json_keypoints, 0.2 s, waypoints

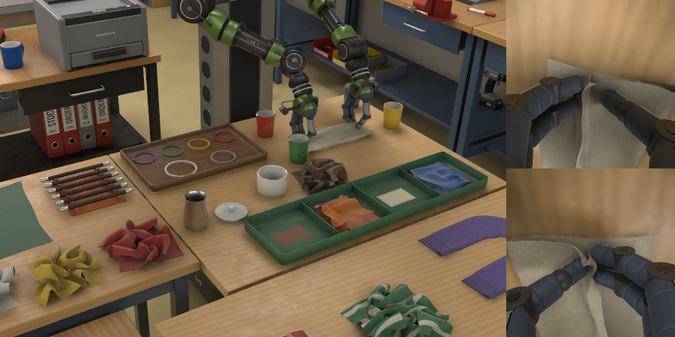R 345 -30 16, 0 1 -100, -100 0 0, 2, tips 0 -11 143, 12 9 145, -12 9 145. L 338 181 19, 0 -11 -99, 100 5 -1, 16, tips 0 18 145, 12 -15 146, -12 -16 146. Base. Camera 1860 -1159 1003, -73 46 -50, 52 85 1
{"right": {"points": [344.8, -31.2, 135.9, 356.0, -29.7, 16.0, 333.7, -29.6, 15.9], "thumb": [0.0, -10.5, 143.4], "index": [11.5, 8.9, 144.7], "middle": [-11.5, 8.9, 144.9]}, "left": {"points": [338.4, 194.6, 137.7, 356.0, 181.7, 18.3, 320.0, 180.0, 18.7], "thumb": [0.0, 17.5, 145.5], "index": [11.5, -14.9, 146.2], "middle": [-11.5, -16.3, 146.4]}, "base": [0.0, 0.0, 0.000]}

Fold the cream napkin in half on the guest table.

{"right": {"points": [339.9, -31.8, 135.5, 368.1, -30.3, 15.6, 311.7, -30.1, 15.5], "thumb": [0.0, -31.5, 145.4], "index": [11.5, 29.9, 146.7], "middle": [-11.5, 29.9, 146.9]}, "left": {"points": [335.4, 195.1, 135.3, 365.5, 182.7, 15.8, 304.6, 179.8, 16.3], "thumb": [0.0, 28.3, 145.6], "index": [11.5, -33.9, 146.2], "middle": [-11.5, -27.0, 146.4]}, "base": [-0.1, 0.1, 0.001]}
